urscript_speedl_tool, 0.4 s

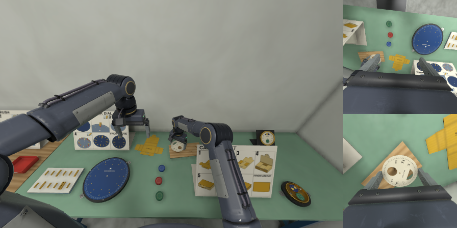R 46 693 548, 0 100 0, -86 0 51, 99. L -161 378 355, 0 100 0, -100 0 0, 110. Base. Camera 1620, 0 60 80, 100 0 0

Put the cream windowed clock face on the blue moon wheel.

speedl(in_tool([0.179, -0.031, -0.092, 0.00, 0.00, 0.30]), a=5) # right
rq_move(50) # right
speedl(in_tool([0.000, 0.000, 0.000, 0.00, 0.00, 0.00]), a=5) # left
rq_move(0) # left
set_base([0.000, 0.000, 0.000])
